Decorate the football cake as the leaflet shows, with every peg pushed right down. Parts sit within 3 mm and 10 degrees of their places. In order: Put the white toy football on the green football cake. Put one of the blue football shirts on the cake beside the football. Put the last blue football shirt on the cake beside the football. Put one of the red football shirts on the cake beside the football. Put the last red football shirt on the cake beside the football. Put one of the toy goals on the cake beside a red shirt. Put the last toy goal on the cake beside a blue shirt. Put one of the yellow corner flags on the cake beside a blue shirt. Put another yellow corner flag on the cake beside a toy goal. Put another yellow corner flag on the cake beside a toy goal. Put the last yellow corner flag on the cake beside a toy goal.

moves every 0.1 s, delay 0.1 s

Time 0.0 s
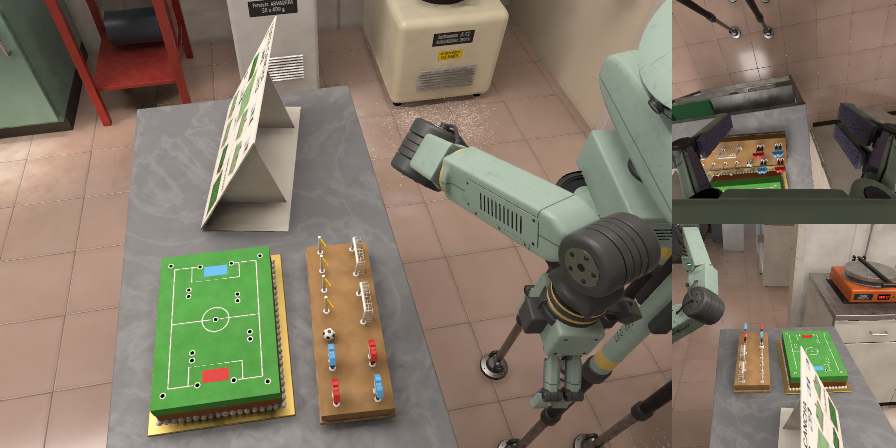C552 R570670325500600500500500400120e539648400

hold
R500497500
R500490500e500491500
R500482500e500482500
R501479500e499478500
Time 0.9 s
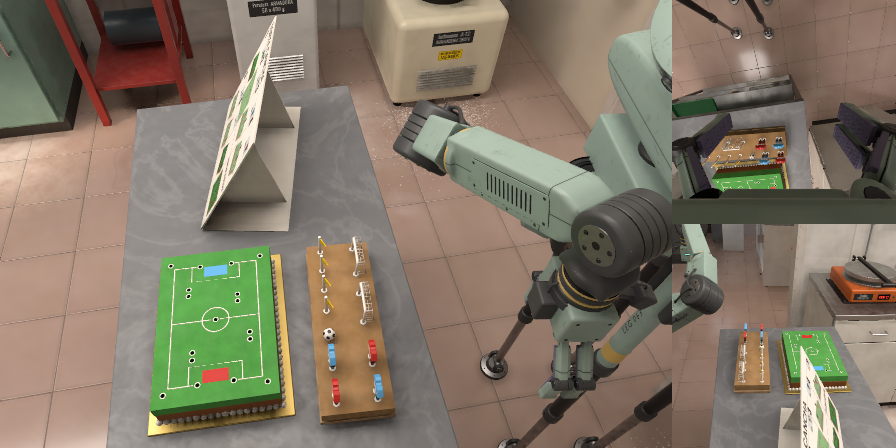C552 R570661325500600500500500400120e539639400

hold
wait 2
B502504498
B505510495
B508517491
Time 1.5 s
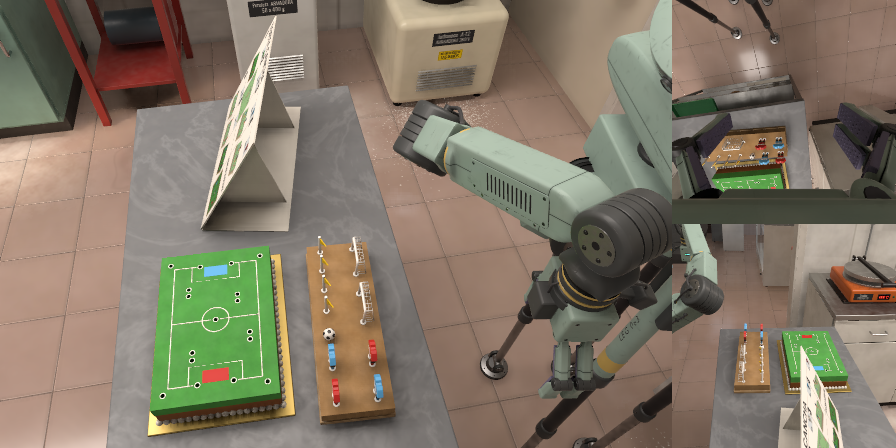C552 R569660324500600500500500400120e538639399

B511523487
B514529484
B517534482
B519537480
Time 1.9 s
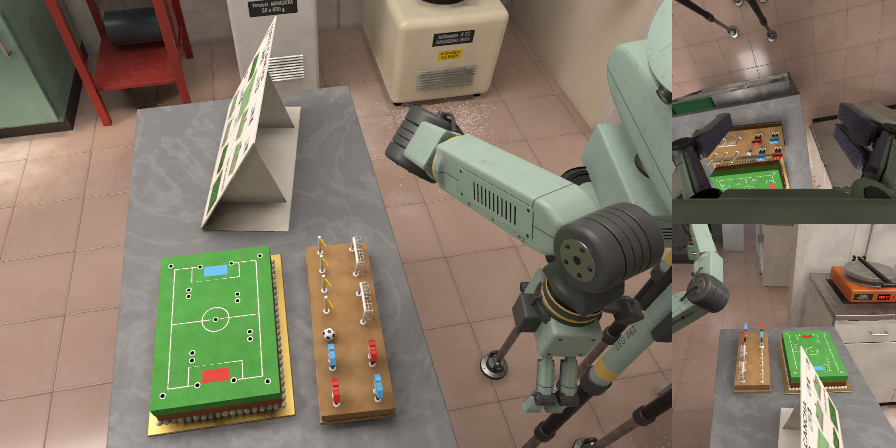C552 R562661318500600500496500400120e533639394

B520540478
B521542476
B522543476
B521542477
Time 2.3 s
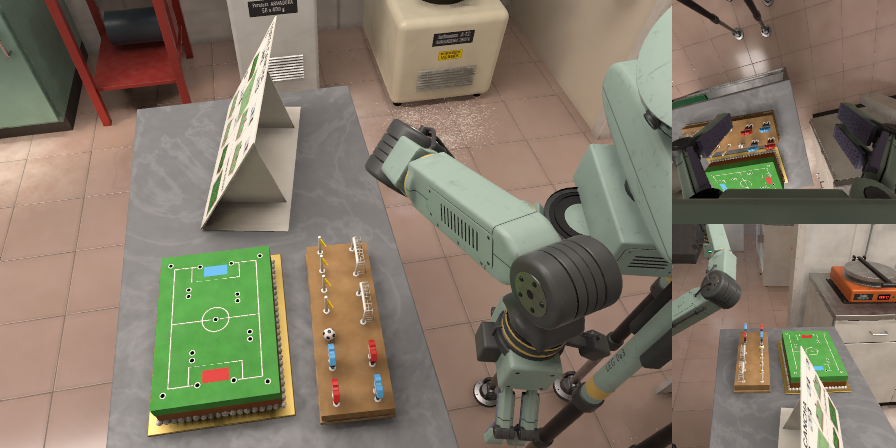C552 R550661310500600500491500400120e527639388

B520541478
B519538479
B517534481
B515530484
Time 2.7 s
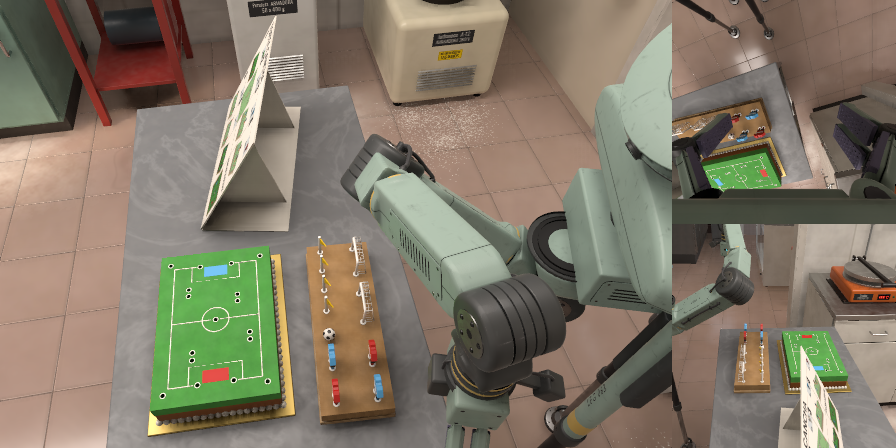C552 R534661300500600500484500401120e516639379

B512524487
B509519490
B506512493
hold
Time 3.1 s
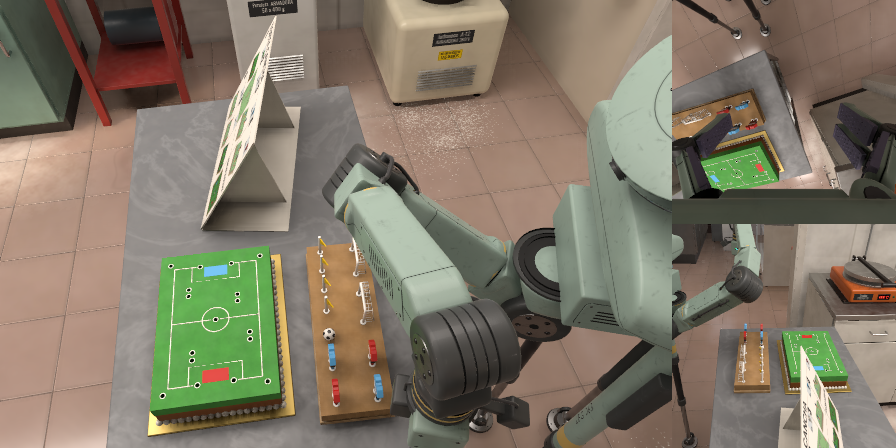C552 R526661295500600500480500402120e511639375

hold
hold
hold
hold
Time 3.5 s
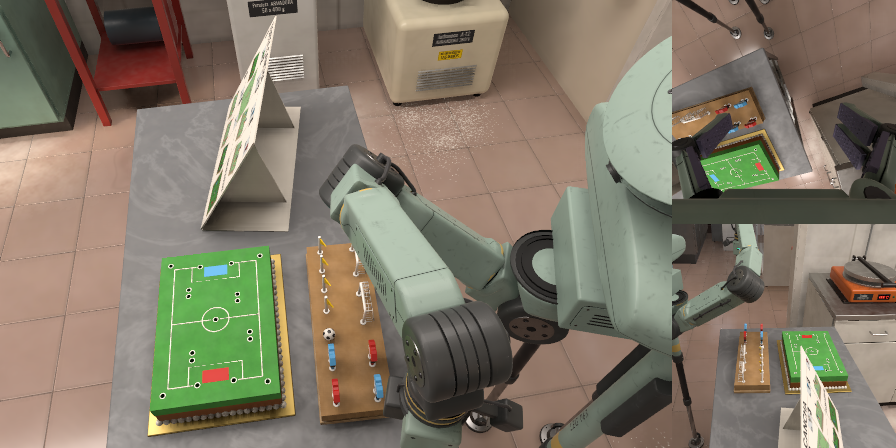C552 R526661295500600500480500402120e511639375

hold
hold
R500506500500500500460
R499514502500501500460
R496530510500506500460
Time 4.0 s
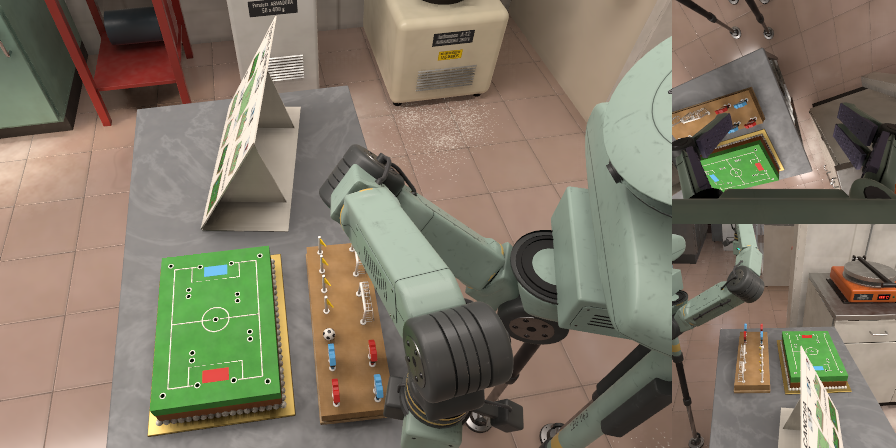C552 R526662295500600500480500402118e510640376

R491543521500513500460
R483547537500522500460
R476541549500530500460
R473526557500535500460
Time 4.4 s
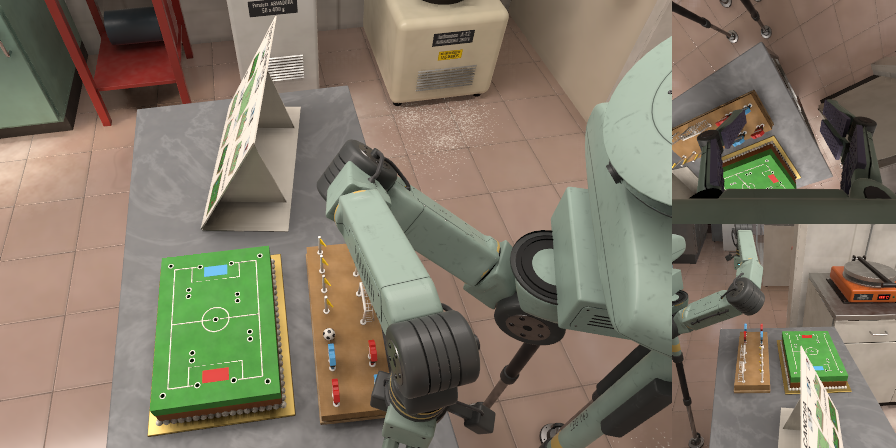C552 R521679306500600500458500409085e512649394

R473511560500537500460
R473501560500537500465
R473498559500537500500
R472499559500536500500
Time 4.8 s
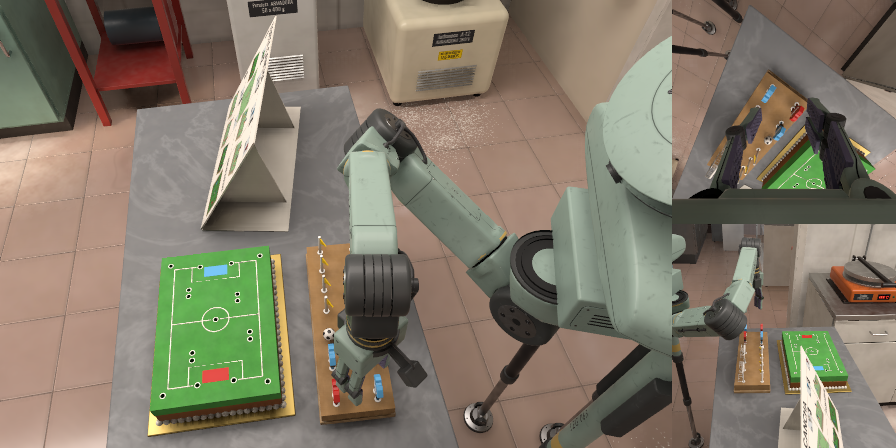C552 R510684331500600499418500443048e527653417

R472502558501534500500
R477512547501528500500e531505526
R484521532501520500500
R491528517501511500500
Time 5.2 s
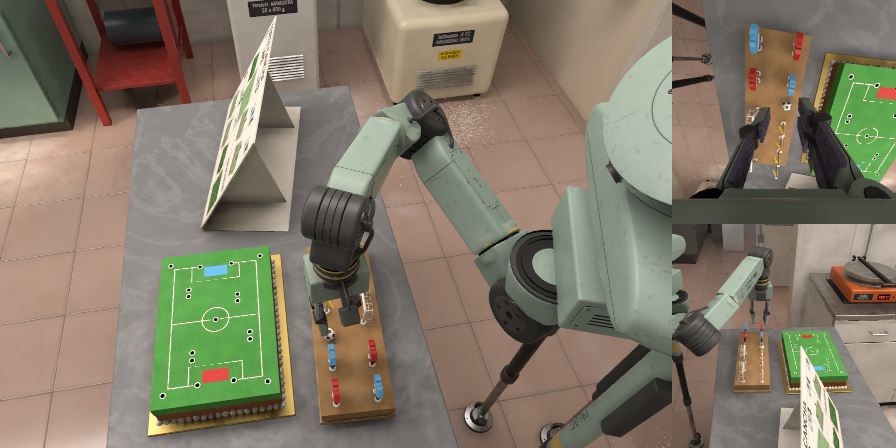C552 R500687352500600499401500484036e540656429

R495529507
R498522501
R499512501
hold
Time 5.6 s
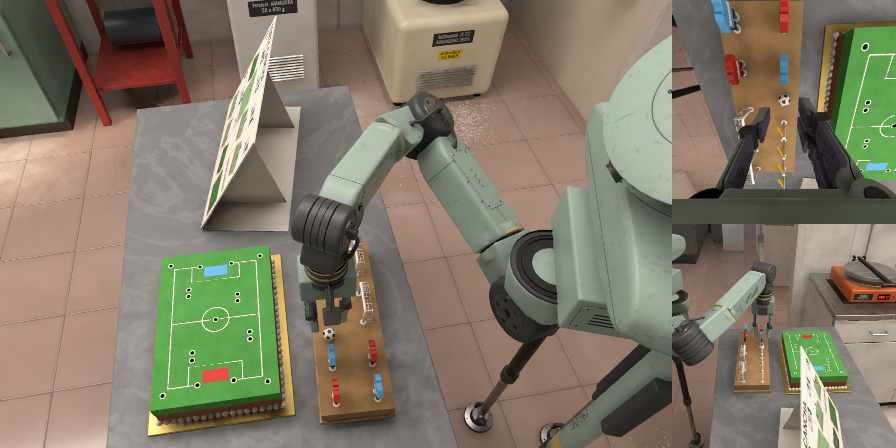C552 R498697355500600500400500490036e540661431

R500501500
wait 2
R500500500
hold
R500502500
R500508500
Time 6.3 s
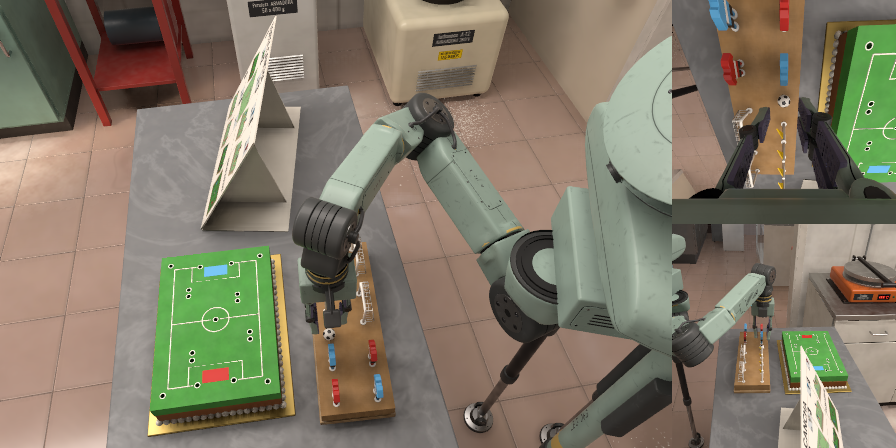C552 R498698355500600500400500490036e540661431

R500516501500501500500
R501524501
R501527500
R500524499
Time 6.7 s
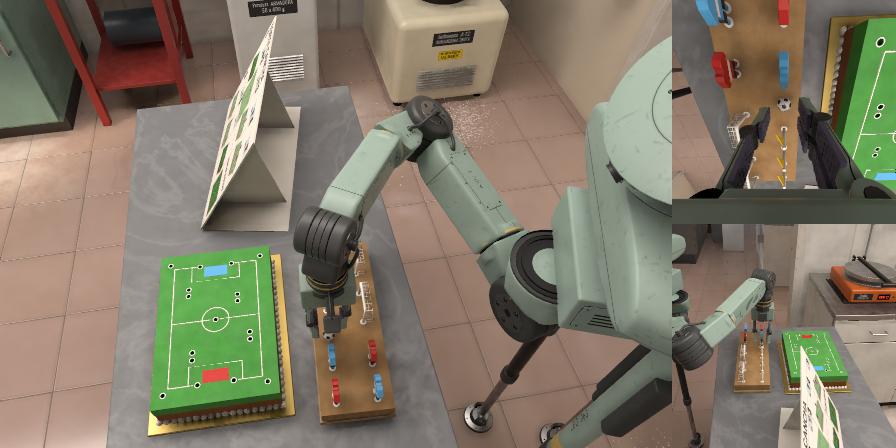C552 R498706355500600500400500491036e541665433

R499519500500500500496
R499513500
R500507500500500500479
hold
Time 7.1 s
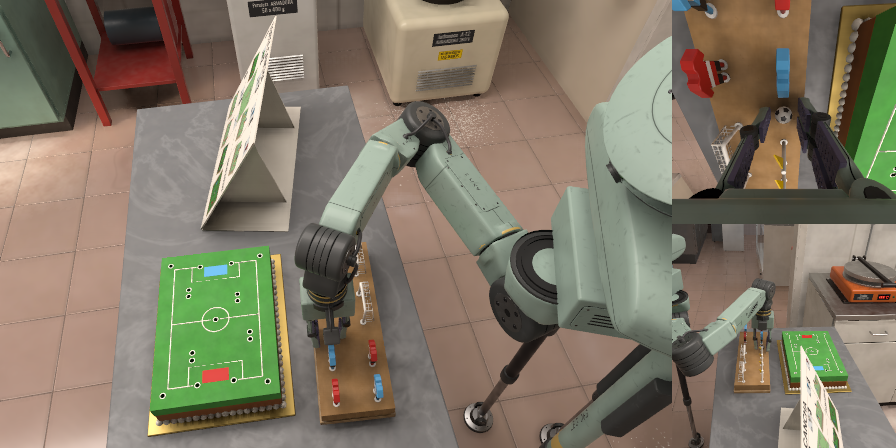C552 R498713355500600500400500491030e540668434

hold
hold
hold
R500500500500500500492
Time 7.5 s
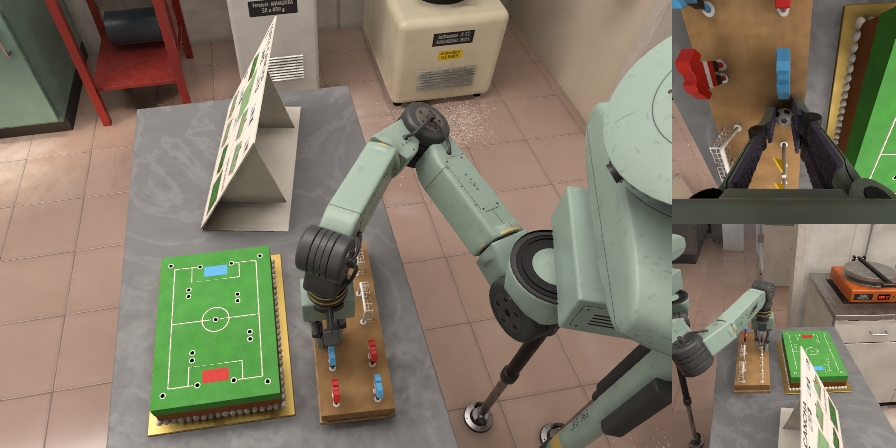C552 R498713355500600500400500491020e540668434

R500499500
R500494500500500500504
R500486500
R500471500
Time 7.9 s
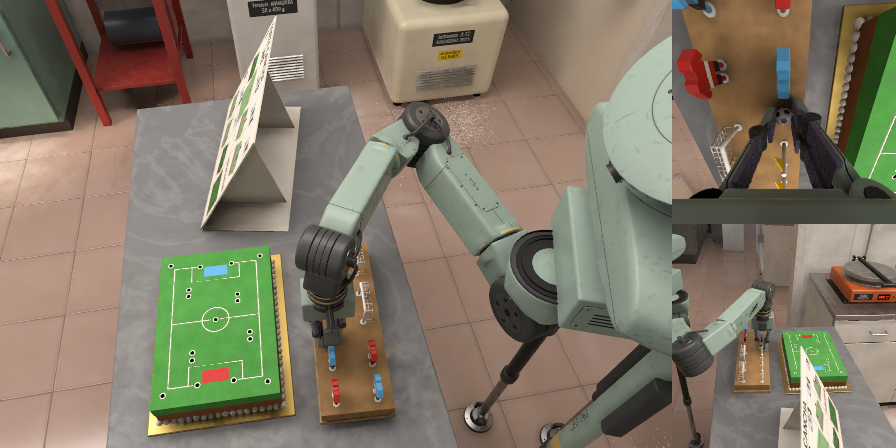C552 R498711355500600500400500491019e540667433

R499460501
R490464502
R478477502500499500500
R460490503
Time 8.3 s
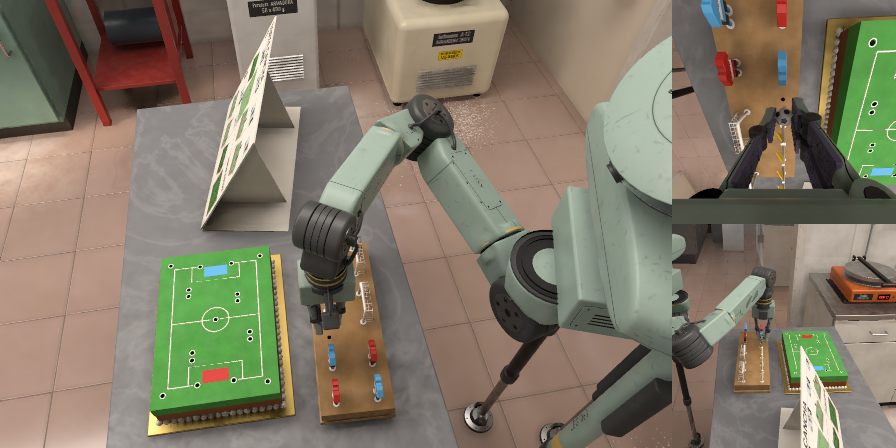C552 R496698356500600500400500491019e539661430

R447498504500499500500
R438501506
R433501507500499501500
R433500506500498502500
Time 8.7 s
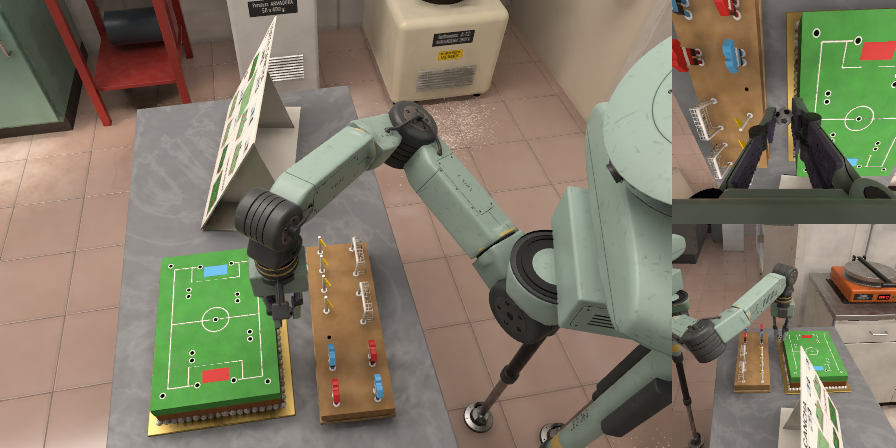C552 R473696358502600499401502489019e528661422

R438501506
R449501505501499502500
R464502504
R480501503
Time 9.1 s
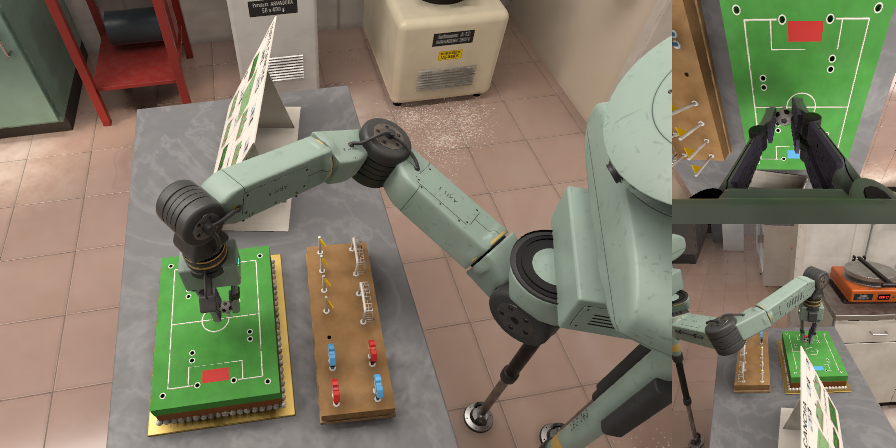C552 R451696361501600500401501488019e518662413

R492501502
R498504501
R500506501
R500505501
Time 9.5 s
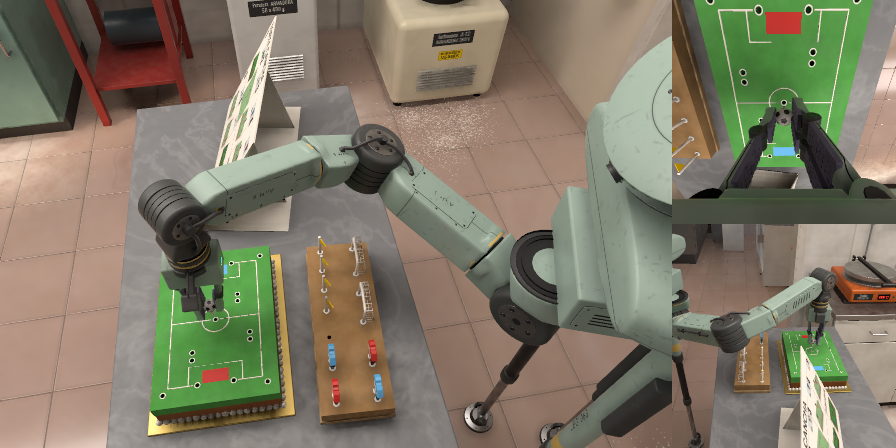C552 R447697361500600500401500488019e517662412

hold
hold
R500501499
R500502499
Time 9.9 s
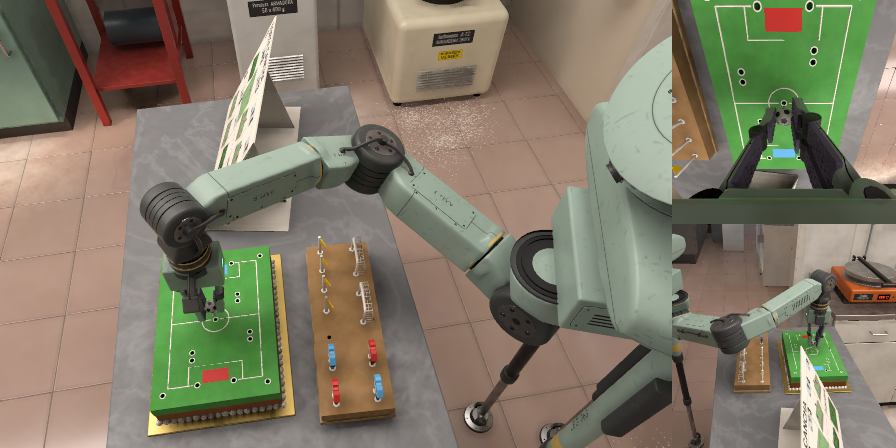C552 R447698362500600500401500488019e517663413

R501504499500499500500
R501505499
R501506500
R500506500
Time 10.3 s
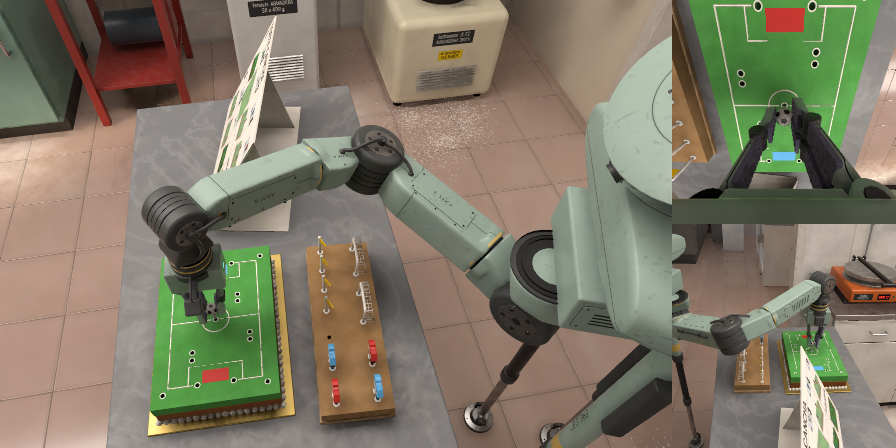C552 R447700361500600500401500487019e517664413

R500506500
R500505500
R500505500
R500506500
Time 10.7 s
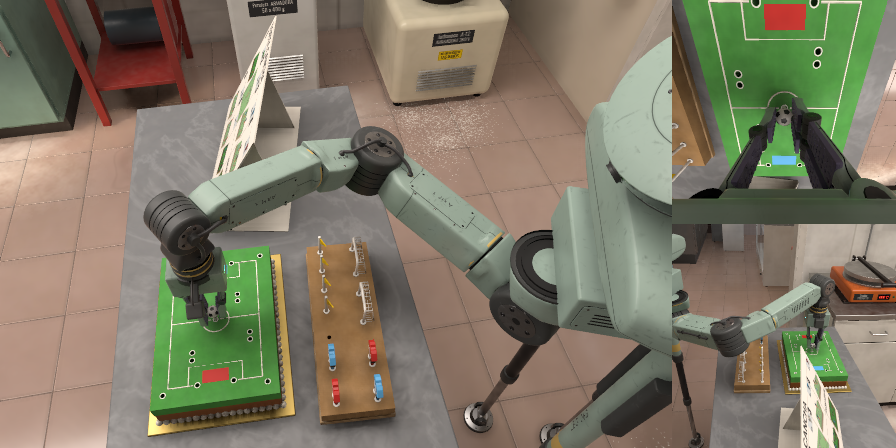C552 R447703361500600500401500487019e517665414

R500507500
R500507500
R500506500
R500506500
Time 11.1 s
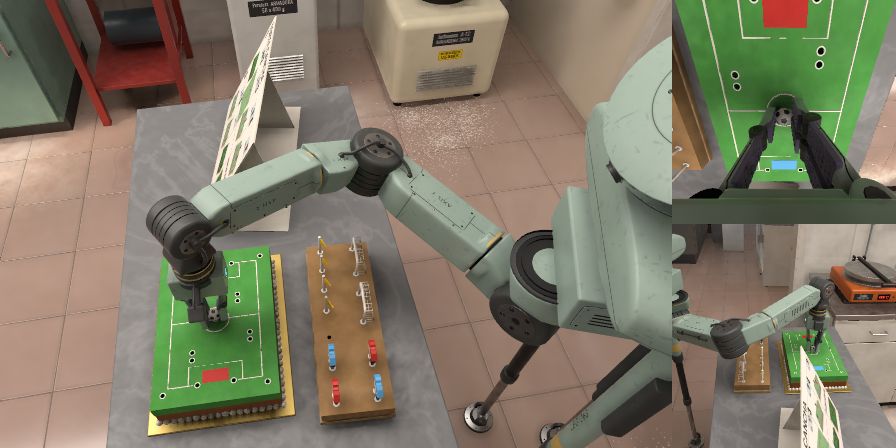C552 R447705361500600500401500487019e517666414

R500506500
hold
hold
R500500500
hold
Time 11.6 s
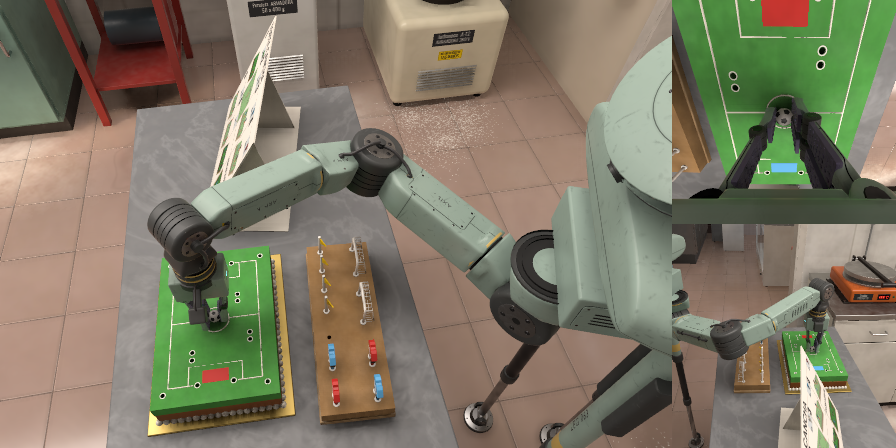C552 R447706361500600500401500487019e517666414

hold
hold
R500501500500500500517
hold
hold
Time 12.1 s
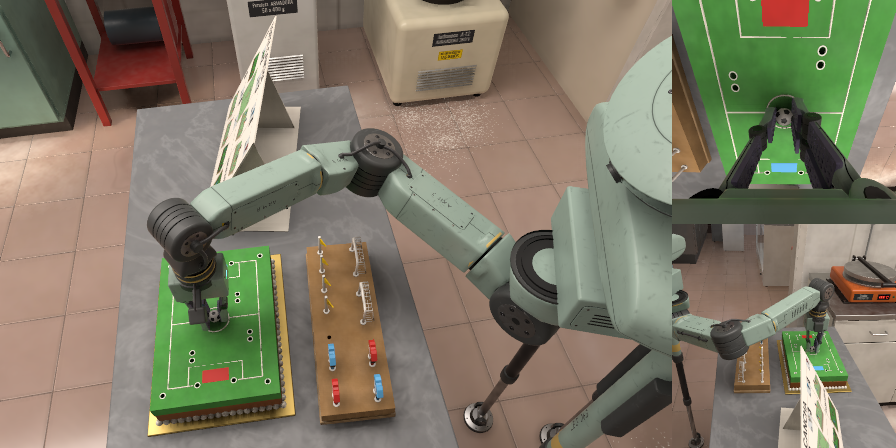C552 R447706361500600500401500487023e517667414

hold
hold
hold
R500499500
R500494500
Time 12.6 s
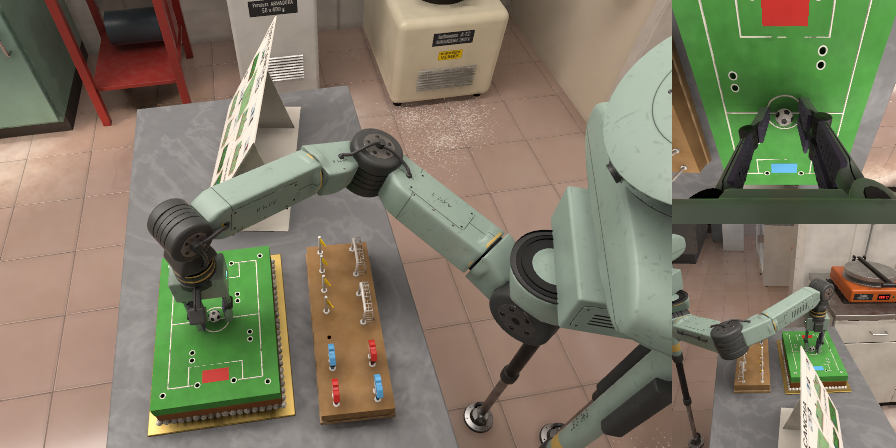C552 R447706361500600500401500487036e517667414

R500487500500500500488
R501479500
R503475500
R512481497
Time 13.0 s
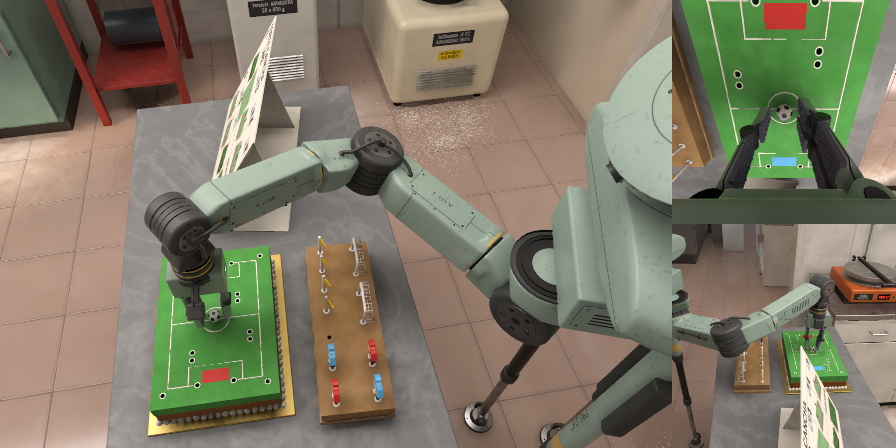C552 R448700361500600500401500487028e518663413

R523492492500501500500
R538499487
R552500483500501500500
R562499480500501500500
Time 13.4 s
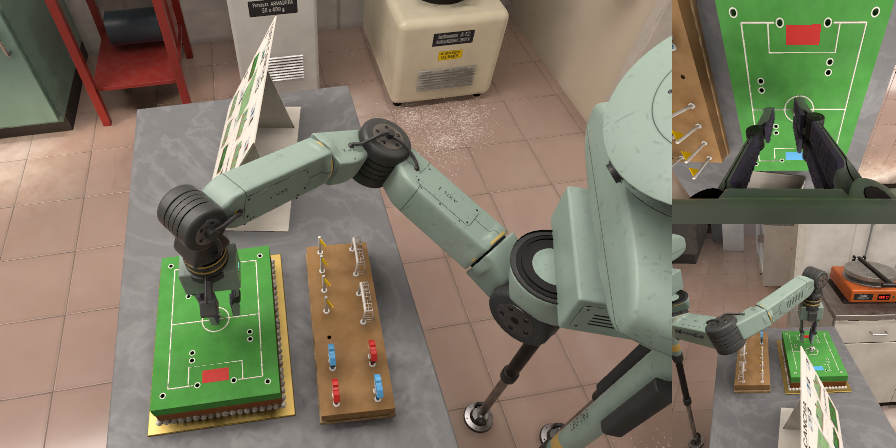C552 R459697357499600500401500488024e523661418

R566498479500502499500
R564499478
R562500477
R551500481499501499500
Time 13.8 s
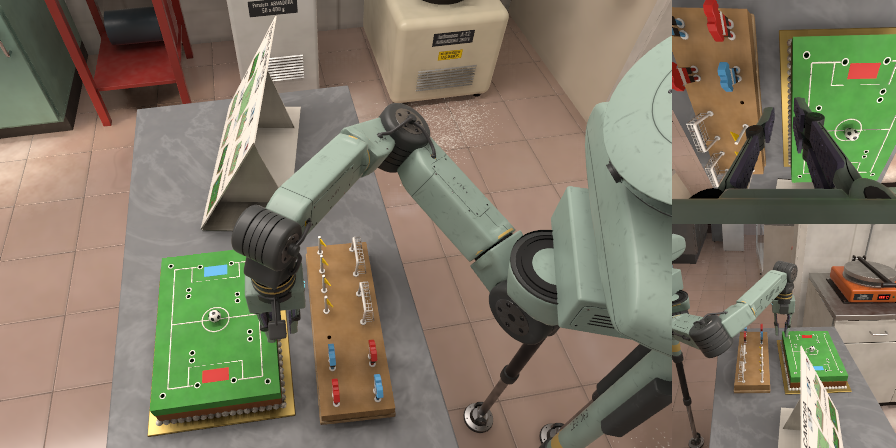C552 R482696349499600501401499489024e529659423

R539500486
R523500492
R511501496
R503504499
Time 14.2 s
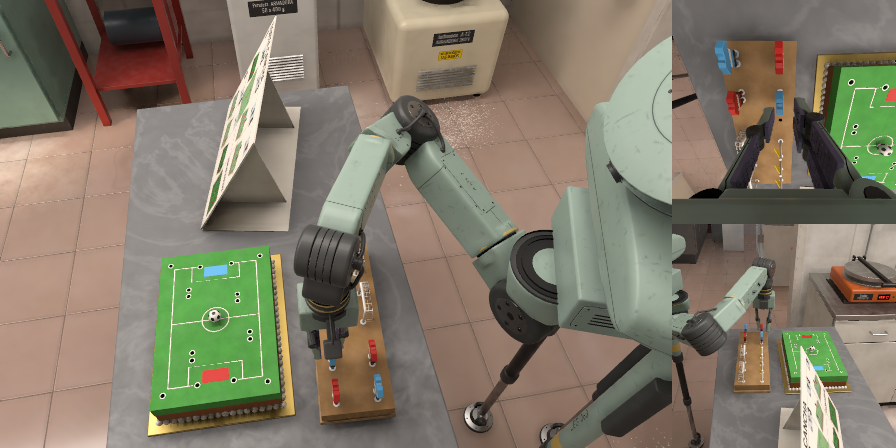C552 R499696343499600500400499490024e533656424

R500506500
R499505500
hold
hold
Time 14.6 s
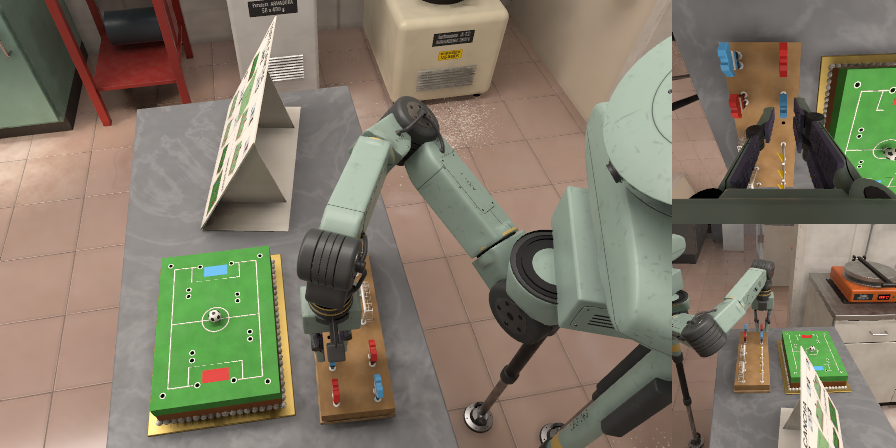C552 R499698343500600500400500490024e532657425

hold
R500508500
R501515499
R501519499
R500518499500501500496
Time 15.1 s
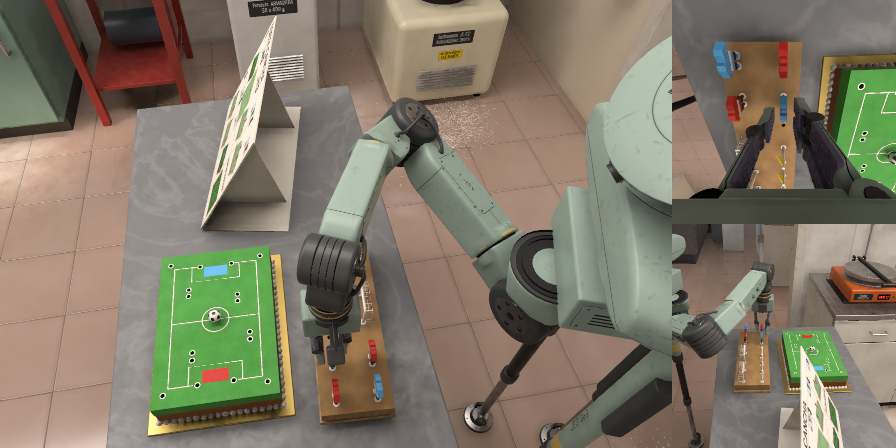C552 R499701342500600500400500490024e532658425

R500513500
R500507500500500500483
R500503500
hold
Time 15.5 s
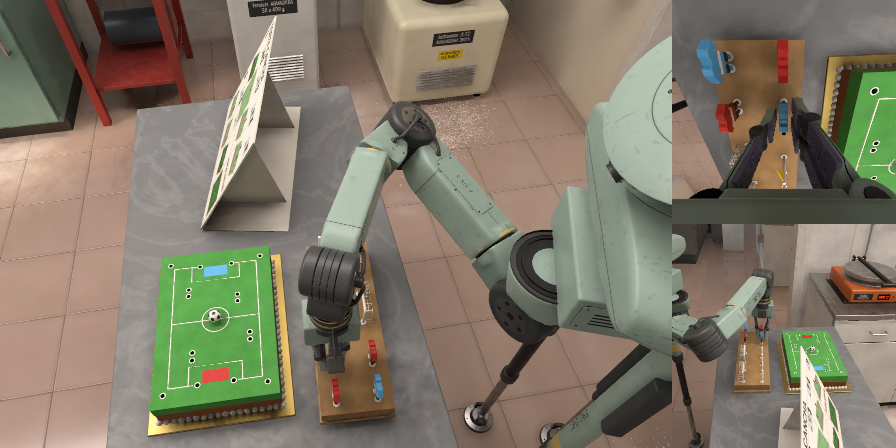C552 R500707342500600500400500491013e532661425

hold
hold
hold
R500499500
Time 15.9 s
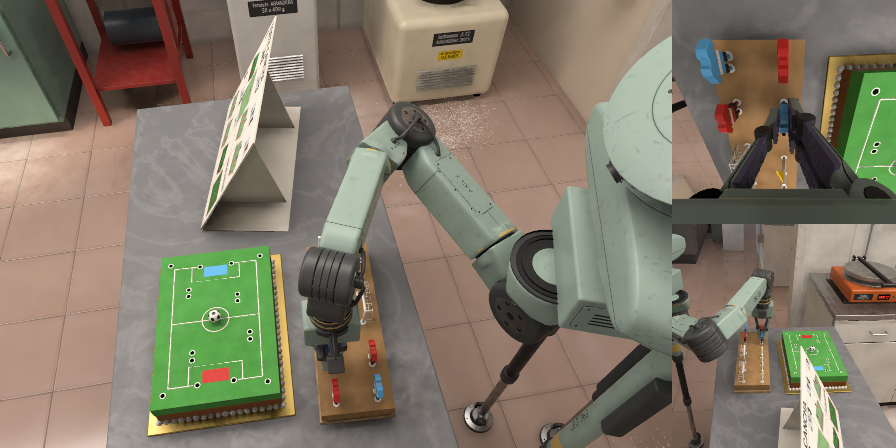C552 R499707342500600500400500491009e531661425

R500495500
R500488500
R499473501
R496459502
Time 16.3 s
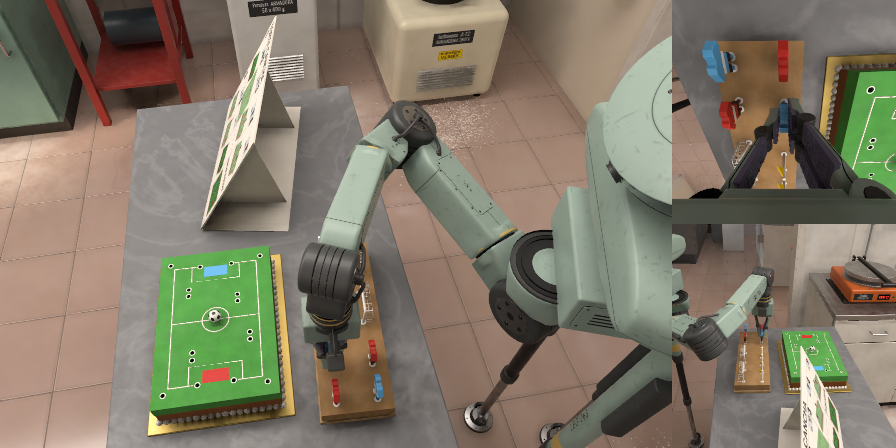C552 R499702342500600500400500491009e532658425

R488454506
R477456511
R463470518500499500500
R451484523
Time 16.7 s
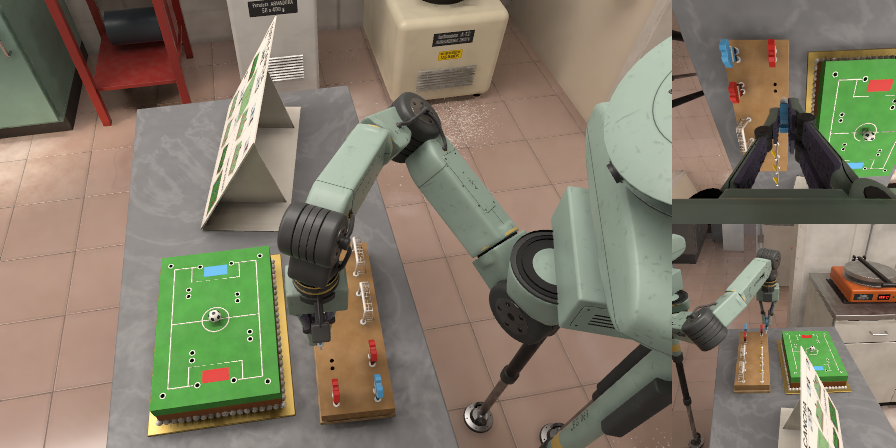C552 R490684347500600499400500490009e532653422

R445497525501499500500
R442501527501499500500
R443502527
R442501529500499501500
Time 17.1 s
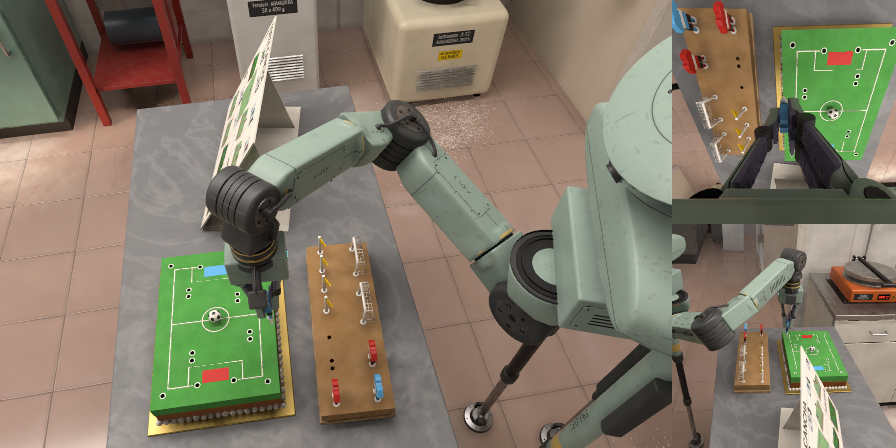C552 R468683358501600499401501489009e526656418

R442502529
R441502529501499501500
R444502526
R449502524501499502500
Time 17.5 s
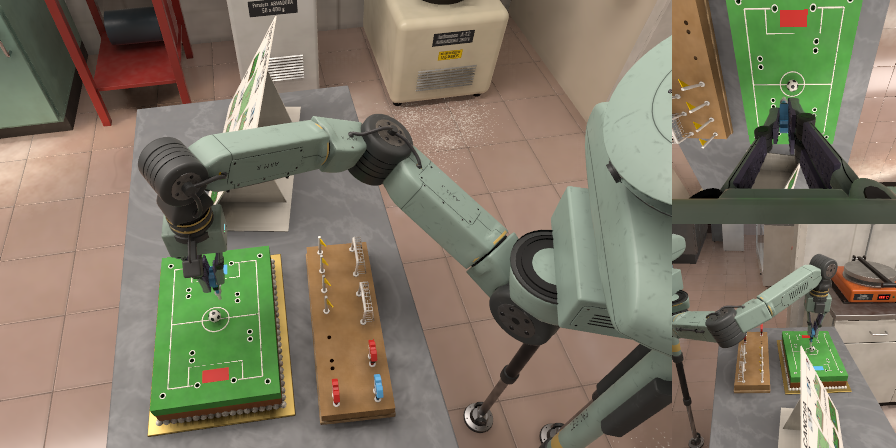C552 R445684370502600499401502488009e517657410

R461506519501499502500
R472511513
R485517506
R494521502
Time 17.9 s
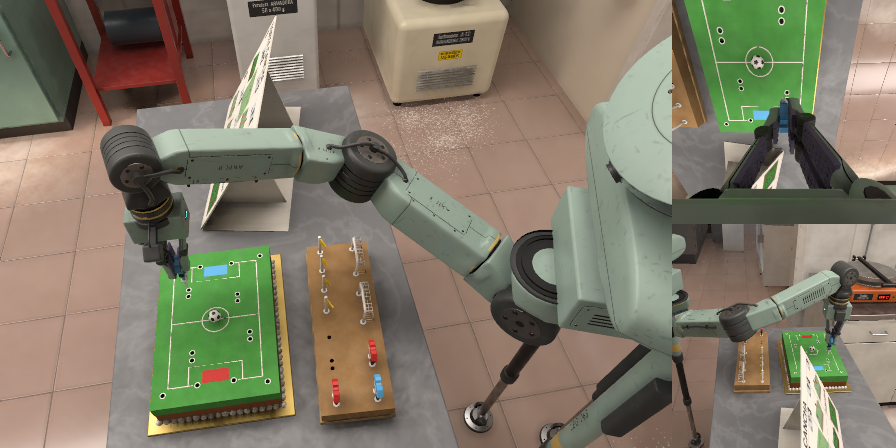C552 R433687375501600499401501487009e512659403

R499518500
R500512500
hold
hold
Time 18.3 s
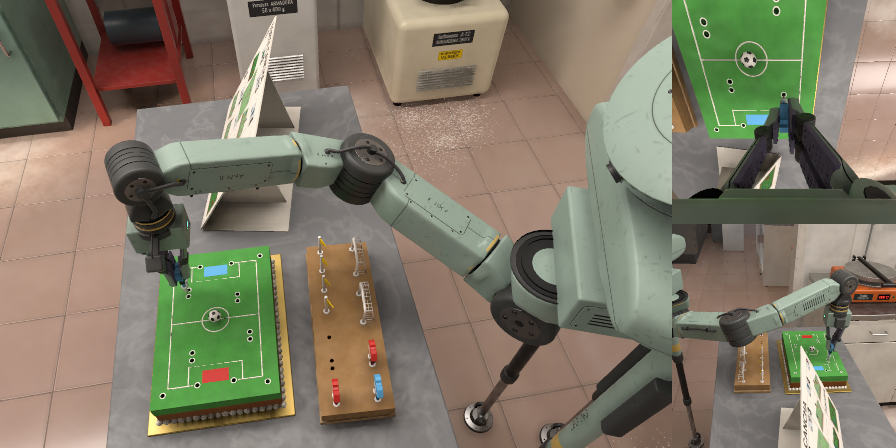C552 R433693375500600500401500487009e512661405

R500500500
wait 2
R501502499
R501504498
R500506499
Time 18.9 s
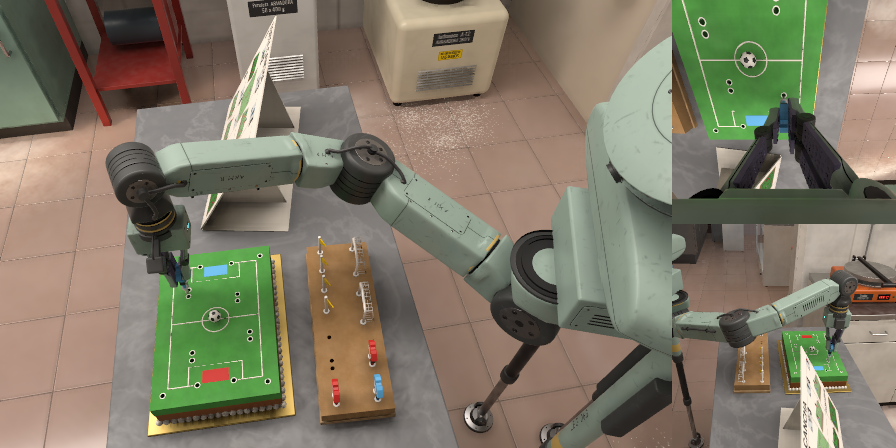C552 R433693375500600500401500487009e513661406

R500506500
R500506500
R500506500
R500507500
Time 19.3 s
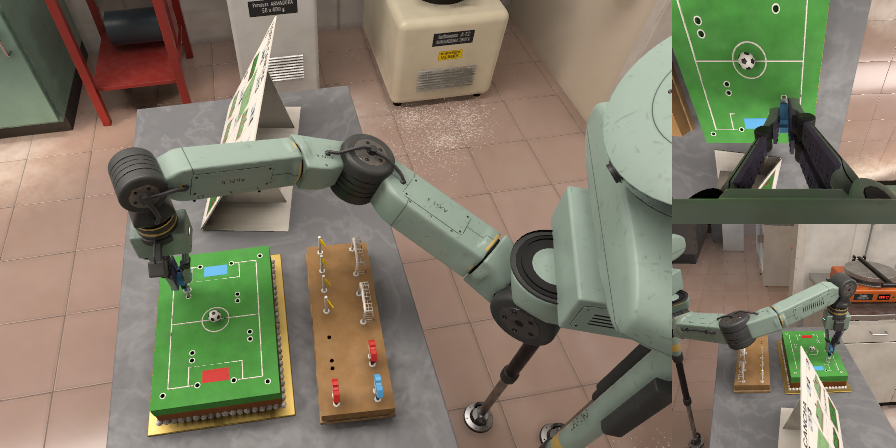C552 R433696375500600500401500487009e513663407

R500507500
R500506500
R500506500
R500506500
